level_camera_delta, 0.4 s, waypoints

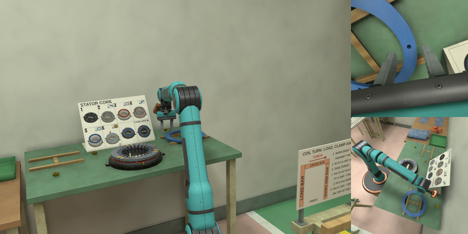R -78 577 1993, 0 100 0, -97 0 -25, 45. Base. Camera 641, -1 24 97, 100 5 0

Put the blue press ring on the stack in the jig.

R500539501 B500500500
